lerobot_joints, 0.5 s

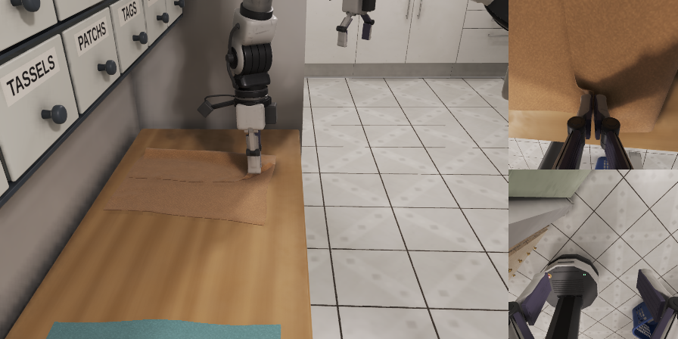R joints 117 0 68 0 -49 0, 679 -249 999, 0 0 -100, 0 -100 0, 96. L joints 115 2 101 -15 -20 53, 512 276 877, -11 7 -99, 65 -75 -12, 2. Torso joints 749. Camera -99 808 1326, 66 -57 -49, -66 -75 -2
{"right_j1.pos": 116.8, "right_j2.pos": 0.0, "right_j3.pos": 68.0, "right_j4.pos": 0.0, "right_j5.pos": -48.6, "right_j6.pos": 0.0, "right_grip.pos": 100, "left_j1.pos": 114.9, "left_j2.pos": 2.1, "left_j3.pos": 100.7, "left_j4.pos": -14.6, "left_j5.pos": -20.5, "left_j6.pos": 52.8, "left_grip.pos": 2, "t1.pos": 749.4}

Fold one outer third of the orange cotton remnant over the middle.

{"right_j1.pos": 116.8, "right_j2.pos": 0.0, "right_j3.pos": 68.1, "right_j4.pos": 0.0, "right_j5.pos": -48.6, "right_j6.pos": 0.0, "right_grip.pos": 100, "left_j1.pos": 116.5, "left_j2.pos": 4.6, "left_j3.pos": 106.9, "left_j4.pos": -23.1, "left_j5.pos": -16.5, "left_j6.pos": 59.3, "left_grip.pos": 25, "t1.pos": 749.4}
